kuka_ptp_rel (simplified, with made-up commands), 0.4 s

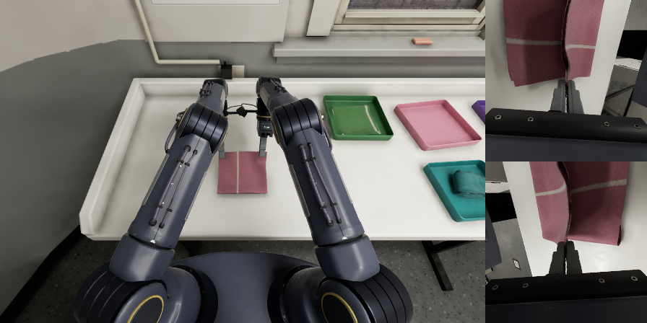R joints -21 80 -34 42 22 101 -84, 527 -69 82, -59 7 -81, 81 0 -59, 2. L joints -24 83 -48 44 34 102 -90, 524 75 77, -59 -7 -81, -81 0 59, 2. Torso joints 596. Base. Head 0 56. Camera 46 0 748, 56 0 -83, 0 -100 0

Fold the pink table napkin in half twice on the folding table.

R: PTP_REL {A1 3.71, A2 5.68, A3 0.60, A4 -10.37, A5 -0.02, A6 0.79, A7 1.13}
R: GRIP(1.1)
L: PTP_REL {A1 4.04, A2 4.23, A3 0.89, A4 -8.56, A5 0.33, A6 -0.97, A7 1.60}
L: GRIP(0.0)
